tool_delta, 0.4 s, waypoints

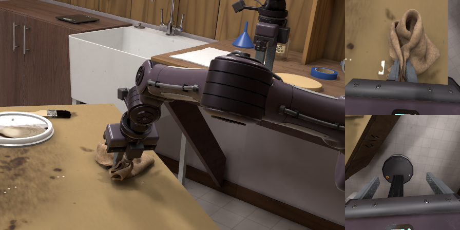R 258 327 1281, 0 100 0, 38 0 92, 110. L -61 544 1147, -20 86 47, 92 1 38, 13. Camera 1492, 4 34 94, 99 -11 0

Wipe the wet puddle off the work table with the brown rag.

R500500500500500500500 L485528493499499500494
